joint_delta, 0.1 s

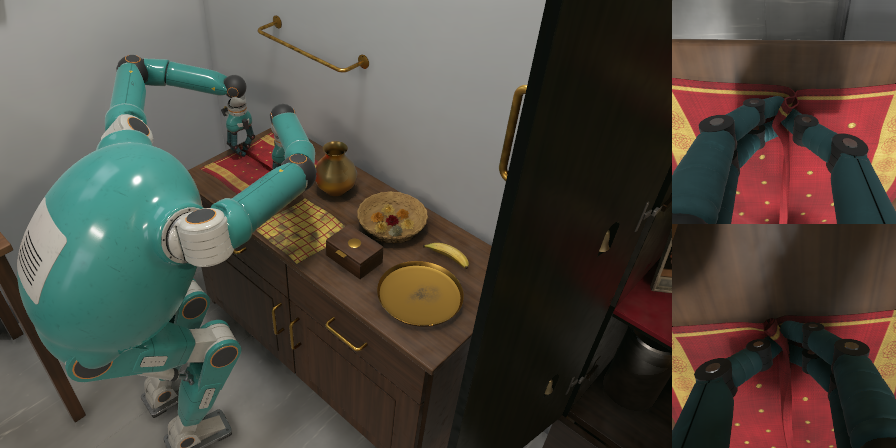R joints 124 10 -77 56 85 -87 -115, 535 159 17, 0 0 -100, -99 -14 0, 0, tips 0 -7 145, 12 5 146, -12 5 146. L joints 85 96 -56 108 -88 77 44, 498 386 18, 0 0 -100, 99 14 0, 0, tips 0 6 146, 12 -6 147, -12 -6 147. Torso joints 219. Base. Camera -191 -1200 1213, 41 62 -67, 83 -56 -1

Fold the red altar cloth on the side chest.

R499500500498499501498500t500515492i500488495m500488495 L498500499500500498499500t500483491i500513494m500513494
